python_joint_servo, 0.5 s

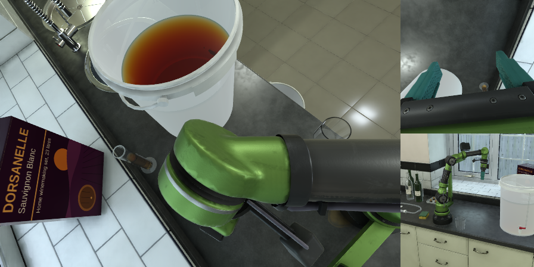R joints -46 12 1 74 -40 122 -14, 256 285 347, -7 -3 -100, -34 94 0, 94. Camera 243 295 702, 36 -10 -93, -65 -74 -17
arm.servo_j([-0.801, 0.208, 0.024, 1.290, -0.701, 2.125, -0.253])
arm.gripper.move(0.094)

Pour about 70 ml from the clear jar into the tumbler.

arm.servo_j([-0.766, 0.461, 0.093, 1.058, -0.953, 2.356, -0.992])
